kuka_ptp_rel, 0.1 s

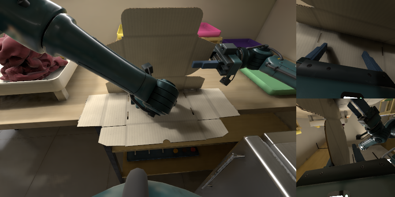R joints 70 61 -67 88 -12 65 -93, 492 -178 157, 2 100 0, -99 2 -15, 41. L joints 122 -3 -121 110 -115 69 -58, 462 -44 18, 72 1 -69, 1 -100 0, 110. Torso joints 257. Base. Head -4 42. Camera 112 -6 342, 74 -5 -67, -7 -100 0

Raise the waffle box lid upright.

R: PTP_REL {A1 0.54, A2 -0.83, A3 -0.34, A4 -1.26, A5 0.01, A6 0.20, A7 1.95}
R: GRIP(40.4)
